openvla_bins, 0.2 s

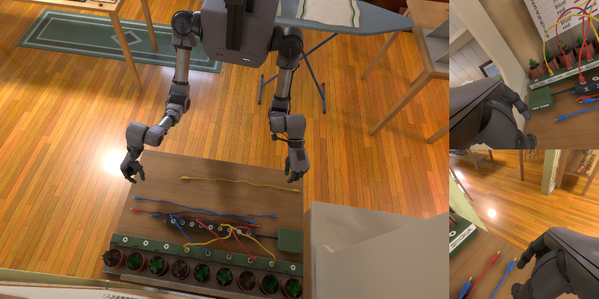R -366 125 1118, 35 81 48, -93 25 27, 11, tips 15 28 124, 22 65 125, 5 43 74, -11 40 66, -27 37 59. L 263 111 1072, -9 66 75, -24 -74 63, 11, tips 15 -28 124, 22 -64 126, 5 -44 74, -11 -40 66, -27 -37 59. Base. Camera 1158, 3 -48 -87

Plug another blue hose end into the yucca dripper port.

125 135 125 146 86 121 30 128 128 128 128 128 128 128 128 128 128 128 128 128 128 128 121 142 127 130 146 122 28 128 128 128 128 128 128 128 128 128 128 128 128 128 128 128 128 128 128
